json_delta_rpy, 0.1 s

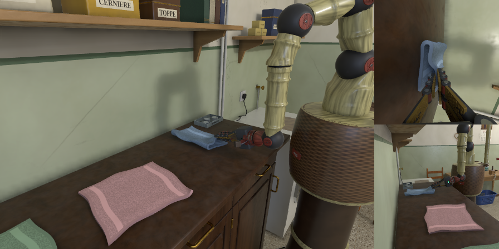R 496 -167 43, 57 -77 -29, 24 -18 95, 3. Camera 736 820 493, -7 -93 -36, -100 8 -1

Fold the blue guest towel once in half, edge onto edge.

{"arm": {"position": {"x": 1.4, "y": -0.7, "z": -3.0}}}
